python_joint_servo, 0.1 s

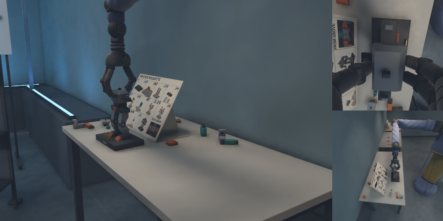R joints 101 53 -115 104 -72 2 6, 734 -386 228, 0 0 -100, -69 72 0, 48, tips 0 -35 176, 15 35 178, -15 35 178. Torso joints 856. Base. Camera -554 -810 437, 96 16 -21, 17 -99 0
arm.servo_j([1.764, 0.924, -2.012, 1.818, -1.262, 0.037, 0.107])
arm.gripper.move(0.048)
arm.move_thumb(0.000, -0.035, 0.176)
arm.move_index(0.015, 0.035, 0.178)
arm.move_middle(-0.015, 0.035, 0.178)
torso.move(0.856)
base.move(0.000, 0.000, 0.000)

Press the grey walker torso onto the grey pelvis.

arm.servo_j([1.762, 0.924, -2.012, 1.819, -1.260, 0.031, 0.109])
arm.move_thumb(0.000, -0.037, 0.176)
arm.move_index(0.015, 0.037, 0.178)
arm.move_middle(-0.015, 0.037, 0.178)
